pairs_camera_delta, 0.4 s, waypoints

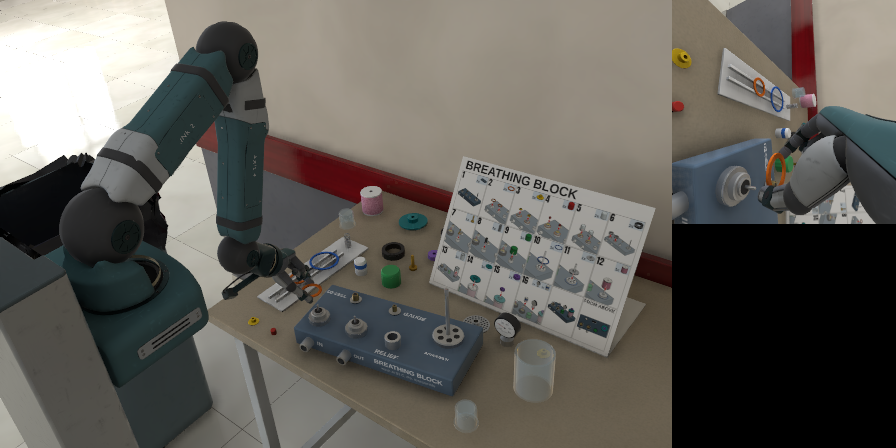R -58 135 1420, 62 66 42, 2 -55 84, 25, tips 15 18 124, 15 73 125, 6 44 66. Base. Camera 996, -12 -83 -54

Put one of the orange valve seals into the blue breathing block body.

position x=+15 y=+34 z=+2 rotation rx=+0.2 ry=+2.2 rz=+1.5 grip=-15 thumb thumb_x=+0 thumb_y=+5 thumb_z=+0 index index_x=+1 index_y=-6 index_z=-1 middle middle_x=+0 middle_y=+0 middle_z=+0 | base forward=+0 left=+0 turn_left=+0.0
